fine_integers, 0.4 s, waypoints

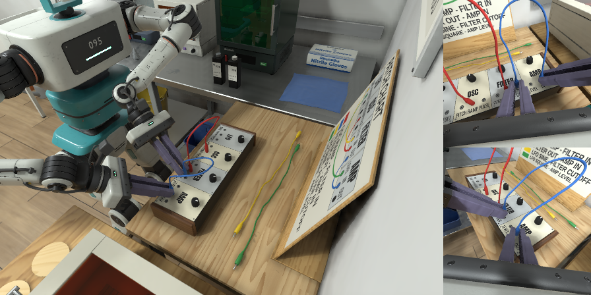R 518 -206 80, 50 59 -63, 77 -64 0, 10. L 515 -131 89, 75 -16 -64, -20 -98 1, 10. Base. Camera 884 -512 657, -38 62 -69, 87 48 -4
51845,-20622,8013,-23114,-10809,-10979,1005,51537,-13121,8862,27507,-2808,12848,1005,0,0,0

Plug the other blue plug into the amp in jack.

51788,-20699,7918,-23163,-10829,-10904,15,51496,-13132,8327,27572,-2810,12788,0,17,2,0
